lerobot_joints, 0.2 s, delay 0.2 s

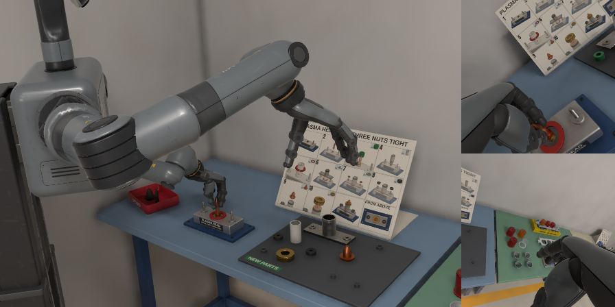R joints 49 92 -32 109 -99 71 -145, 543 -270 439, 0 0 -100, 100 0 0, 96, tips 17 -13 122, 29 106 123, 6 107 125, -18 107 121. L joints -23 42 -25 120 -14 -68 82, 400 336 77, 4 1 -100, -78 -63 -3, 3, tips 16 -37 123, 24 -58 125, 6 -54 124, -14 -43 56. Torso joints 817. Camera 231 -1270 853, 13 93 -35, 98 -16 -7
{"right_j1.pos": 49.4, "right_j2.pos": 91.6, "right_j3.pos": -32.0, "right_j4.pos": 109.4, "right_j5.pos": -99.0, "right_j6.pos": 70.6, "right_j7.pos": -145.2, "right_grip.pos": 100, "right_thumb_x.pos": 16.8, "right_thumb_y.pos": -12.7, "right_thumb_z.pos": 121.9, "right_index_x.pos": 29.1, "right_index_y.pos": 106.0, "right_index_z.pos": 123.5, "right_middle_x.pos": 5.6, "right_middle_y.pos": 107.0, "right_middle_z.pos": 124.6, "right_ring_x.pos": -18.0, "right_ring_y.pos": 106.8, "right_ring_z.pos": 121.1, "left_j1.pos": -23.0, "left_j2.pos": 42.0, "left_j3.pos": -24.9, "left_j4.pos": 119.8, "left_j5.pos": -13.6, "left_j6.pos": -68.3, "left_j7.pos": 81.9, "left_grip.pos": 3, "left_thumb_x.pos": 16.1, "left_thumb_y.pos": -36.8, "left_thumb_z.pos": 123.3, "left_index_x.pos": 24.4, "left_index_y.pos": -57.9, "left_index_z.pos": 125.4, "left_middle_x.pos": 5.6, "left_middle_y.pos": -54.1, "left_middle_z.pos": 124.2, "left_ring_x.pos": -13.5, "left_ring_y.pos": -42.8, "left_ring_z.pos": 56.5, "t1.pos": 816.8}

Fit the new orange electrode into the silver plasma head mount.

{"right_j1.pos": 49.4, "right_j2.pos": 91.6, "right_j3.pos": -32.0, "right_j4.pos": 109.4, "right_j5.pos": -98.9, "right_j6.pos": 70.6, "right_j7.pos": -145.2, "right_grip.pos": 100, "right_thumb_x.pos": 16.8, "right_thumb_y.pos": -12.7, "right_thumb_z.pos": 121.9, "right_index_x.pos": 29.1, "right_index_y.pos": 105.9, "right_index_z.pos": 123.5, "right_middle_x.pos": 5.6, "right_middle_y.pos": 107.0, "right_middle_z.pos": 124.6, "right_ring_x.pos": -18.0, "right_ring_y.pos": 106.8, "right_ring_z.pos": 121.1, "left_j1.pos": -23.0, "left_j2.pos": 42.0, "left_j3.pos": -24.9, "left_j4.pos": 119.8, "left_j5.pos": -13.6, "left_j6.pos": -68.3, "left_j7.pos": 81.9, "left_grip.pos": 11, "left_thumb_x.pos": 16.1, "left_thumb_y.pos": -32.6, "left_thumb_z.pos": 122.6, "left_index_x.pos": 24.6, "left_index_y.pos": -61.9, "left_index_z.pos": 124.5, "left_middle_x.pos": 5.6, "left_middle_y.pos": -58.7, "left_middle_z.pos": 124.0, "left_ring_x.pos": -13.4, "left_ring_y.pos": -42.2, "left_ring_z.pos": 57.0, "t1.pos": 816.8}
